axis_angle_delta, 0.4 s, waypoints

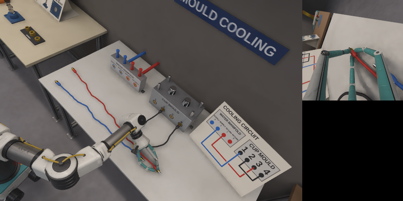R 409 -868 28, -22 -78 -59, 16 57 -81, 15, tips 0 -13 198, 14 5 199, -13 5 199. Base. Camera 63 -831 1030, 57 16 -81, 49 -85 18

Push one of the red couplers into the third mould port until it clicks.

position: 2.1 1.2 4.6; rotation: -0.08 0.01 1.00 10.7; gripper: 0.0; thumb: 0.0 0.3 -0.1; index: -0.9 -0.3 -0.3; middle: 0.8 -0.3 -0.3
base: 0.0 0.0 0.0
